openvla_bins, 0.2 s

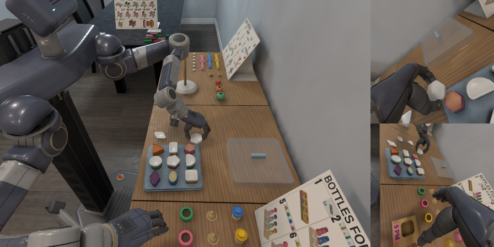R -116 273 510, 2 73 68, 68 -51 53, 96, tips 15 -12 123, 21 106 124, 4 106 125, -13 107 122, -28 104 102. L 49 57 925, 4 73 68, -100 6 -1, 45, tips 16 -15 124, 23 -76 125, 6 -76 125, -10 -43 56, -22 -42 51. Camera 759, -2 -73 -68

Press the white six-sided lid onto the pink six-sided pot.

128 128 128 128 128 128 255 128 128 128 128 128 128 128 128 128 128 128 128 128 128 128 113 139 122 128 129 128 82 128 128 128 128 128 128 128 128 128 128 128 128 128 128 128
